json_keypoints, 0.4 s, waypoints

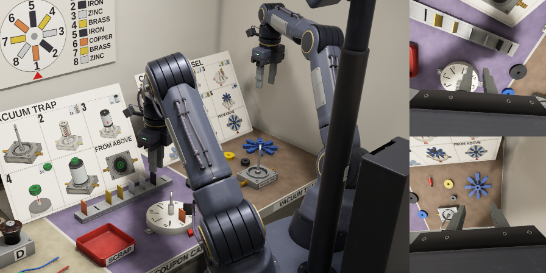R 546 -471 241, 0 0 -100, 0 -100 0, 50. L 518 13 119, -1 0 -100, 26 -97 0, 20. Base. Camera -566 938 930, 62 -64 -45, -70 -71 5
{"right": {"points": [545.4, -471.2, 361.3, 545.7, -436.1, 241.4, 545.7, -505.7, 241.2]}, "left": {"points": [518.2, 12.7, 239.1, 522.6, -6.3, 119.0, 512.4, 32.1, 119.1]}, "base": [0.0, 0.0, 0.000]}

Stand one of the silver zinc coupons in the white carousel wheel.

{"right": {"points": [545.7, -471.1, 361.1, 545.9, -436.1, 241.2, 546.0, -505.7, 241.1]}, "left": {"points": [575.6, 13.4, 201.1, 575.3, -6.4, 81.1, 574.9, 33.3, 81.1]}}
